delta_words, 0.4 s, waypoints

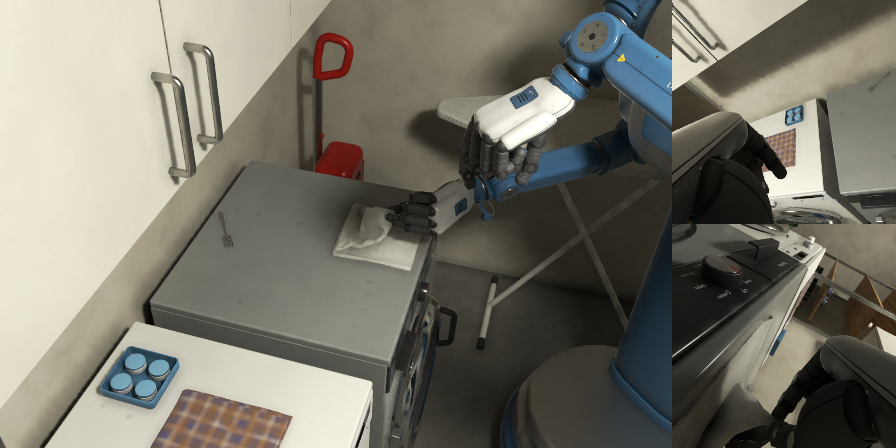R 139 1108 1371, -93 19 31, -31 1 -95, 0, tips 22 56 175, 26 75 177, 9 64 89, -14 61 80, -31 59 73. L 273 727 999, 0 100 1, 99 0 12, 43, tips 21 -22 177, 21 -111 178, 8 -62 105, -14 -57 93, -30 -56 85. Camera 2044, 0 64 77, 100 0 0

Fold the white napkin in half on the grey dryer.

R right 4 down 2 tipaway 0t502523491i502478490m500499501r500500500l501500501 Lt500499500i500500500m500500500r500499499l500500499
